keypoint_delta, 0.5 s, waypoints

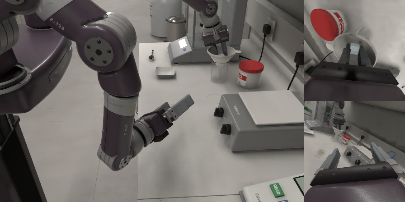R 55 431 639, 69 -11 72, 52 -61 -60, 94. L 274 485 1073, 36 93 10, -91 33 23, 26. Camera 598, -2 55 84, 100 3 0

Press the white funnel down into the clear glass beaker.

R500500500 L500501499487506505515496498
